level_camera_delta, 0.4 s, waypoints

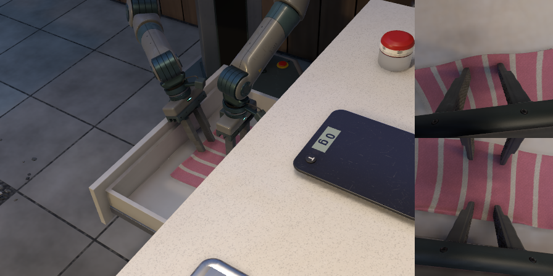R -104 1059 1108, 32 92 -22, -58 0 -82, 38. L -9 1062 1051, -2 100 1, -58 0 -82, 53. Camera 1076, -6 68 73, 100 9 0

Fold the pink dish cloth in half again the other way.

R500502500500500500500 L499502500500500500497
